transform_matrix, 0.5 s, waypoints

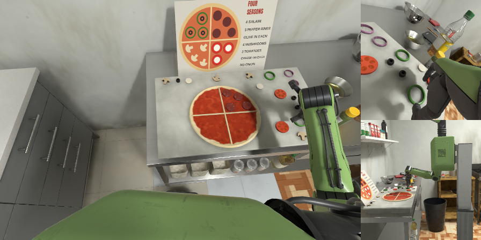R 471 -445 982, 0 0 -100, 33 -94 0, 37, tips 15 11 113, 15 83 114, 6 44 74, -10 40 66. Camera 114 4 1583, 47 3 -88, 7 -100 0
matrix: 0.943 0.332 0.002 0.471 0.332 -0.943 0.002 -0.445 0.003 -0.001 -1.000 0.982; gripper: 0.037; thumb: 0.015 0.011 0.113; index: 0.015 0.083 0.114; middle: 0.006 0.044 0.074; ring: -0.010 0.040 0.066

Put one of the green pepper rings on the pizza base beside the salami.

matrix: 0.925 0.380 0.001 0.471 0.380 -0.925 0.000 -0.446 0.001 0.001 -1.000 0.966
